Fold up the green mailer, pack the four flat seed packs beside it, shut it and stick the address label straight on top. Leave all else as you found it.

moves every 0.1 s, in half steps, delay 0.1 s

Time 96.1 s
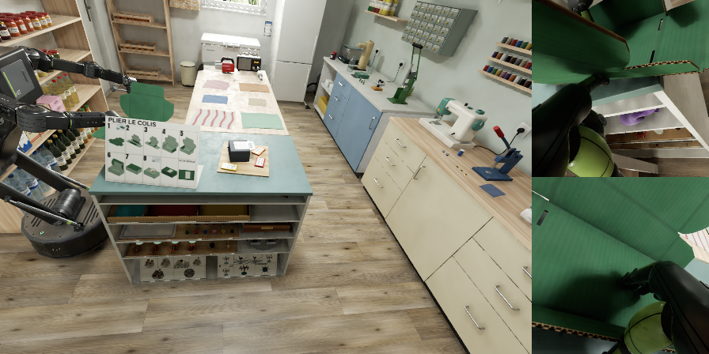C538 R336703558502600503538497592096t514483620i521606624m505605626r487607621l472602604e285633476 L314700621499600502447498585084t504510622i529362603m505460564r490462559l479462554e235649668

Rt501501501 L509478479511506507500i503491489
Rm499503500 L504486483505504503500i499490489
Li495490489
Rt501501500m499503500 Li493491489
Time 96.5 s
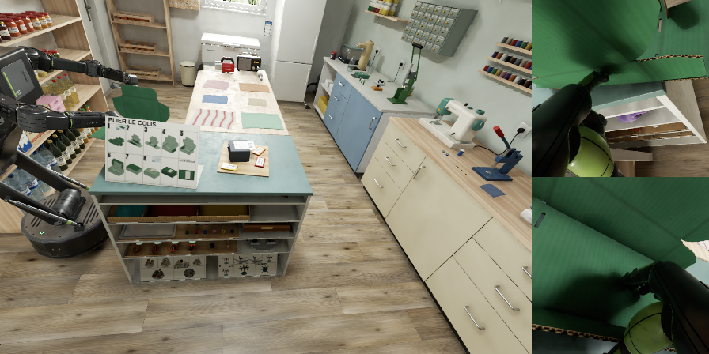C538 R336703558501600502538498592096t514483621i521606624m505605626r487607621l472602604e285633476 L315697619496600508450491586086t504510622i527359599m505460564r490462559l479462554e239647666

Rm499503500 Li495492489
Rm498503500 Li500494492
Rt502501500m498503500 Li507497497
Rm498503500 Li510501502
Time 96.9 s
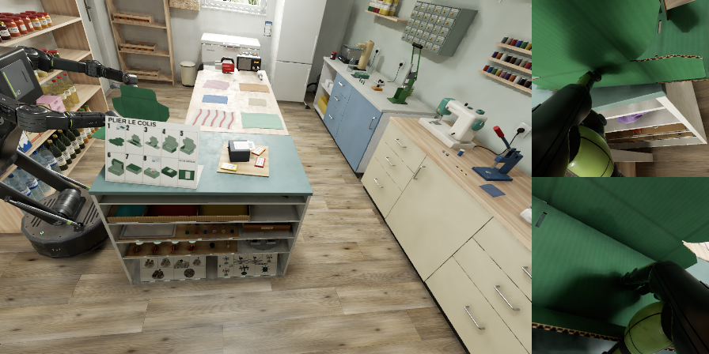C538 R336703557501600502538498592096t514483620i521606624m505606626r487607621l472602604e285633476 L315697619496600508450491586088t504510622i521355594m505460564r490462559l479462554e239647666

R494512500493500504500 L501498492500502500500i510504505
L498496486503502503500i510504506
R494512500493500504500m498503500 L496496480505502506500i510504505
Rt501501501 L496494474507502505500i510500500
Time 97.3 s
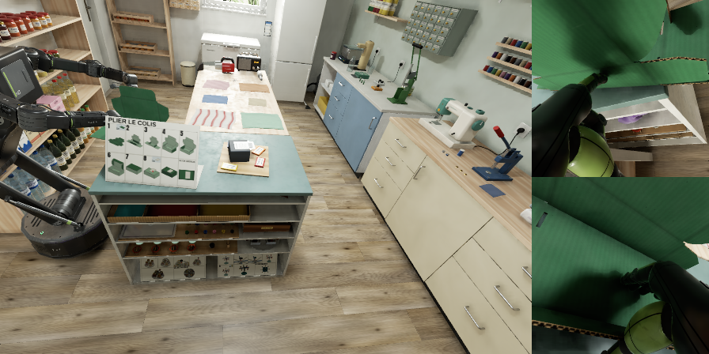C538 R336703557500600500538500593096t515483620i521606624m504606625r487607621l472602603e286633477 L315696618495599510449489585085t504510622i527361603m505460564r490462559l479462554e240646665

R496512498493500504500m499504500 L497494469511504507500i509495493
L498492467512506508500i505496495
R496510498493502504500 L501494467513506510500i501496495
R496510498491502505500m499505500 L500498469515506508500i496495495
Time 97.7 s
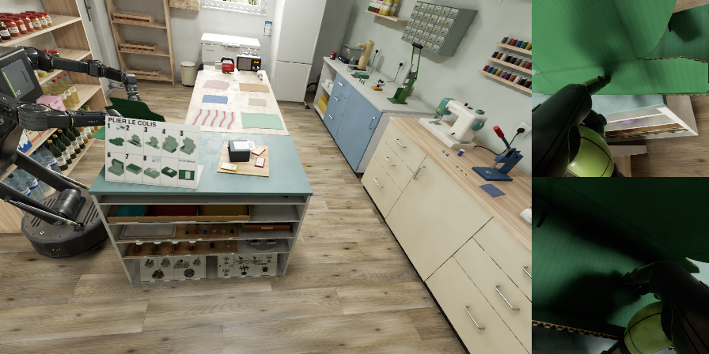C538 R336703558500600499538501593096t515484620i521606624m504606625r487607621l472602603e286632477 L315694612489598518450479584084t504510622i531362603m505460564r490462559l479462554e246644661

L498502473511504507500i492495495
Rl500502499 L497502479510502505500i490495494
Li492496494
L499502493i497496495
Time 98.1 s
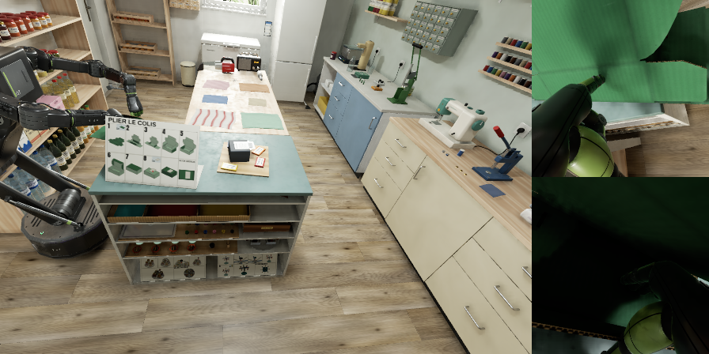C538 R336703557499600498538502592096t515484621i521606624m504606625r487607621l472604603e286632478 L315694609487596525452472583086t504510622i519358598m505460564r490462559l479462554e249643658

Li506496495
Li511497495
Li511497495
L497498505i511497495
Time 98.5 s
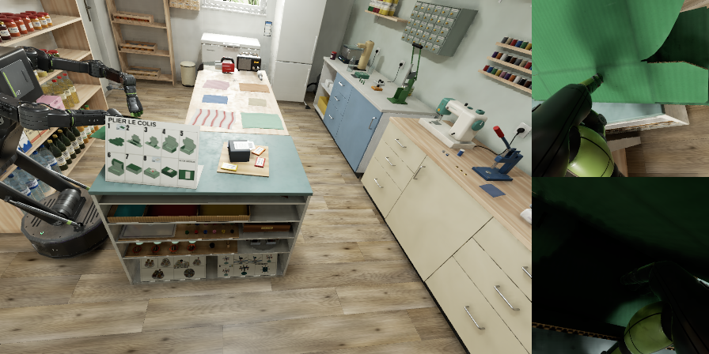C538 R336703558499600498538502592096t515484620i521606624m504606625r487607621l472604602e286632478 L315694609487596525452472583087t504510622i523356597m505460564r490462559l479462554e250643657

Rm499505500 L497494515i511497495
Rt499501500 L495492525i510497495
L489494533i506497495
L481500537i500496495
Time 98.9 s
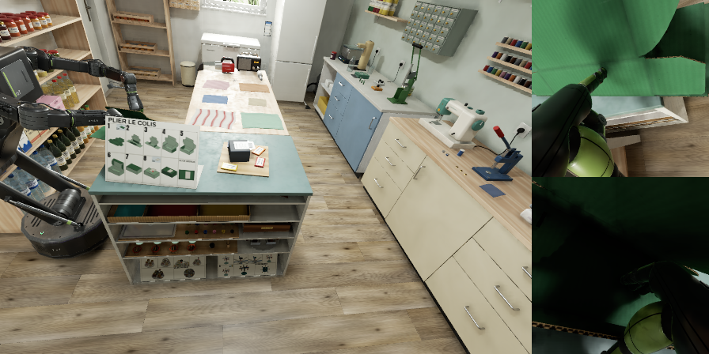C538 R336703557499600498538502592096t515484620i521606624m504606625r487607621l472604602e286632478 L314693614487596525452472583089t504510622i534353592m505460564r490462559l479462554e247642660

Rt499500500 L474506538497502500500i493496494
Rm498504500 L470510536i490497495
Rt501500500 L470516533499500498500i489501501e468500530
Rt501500500 L471518530i491509511
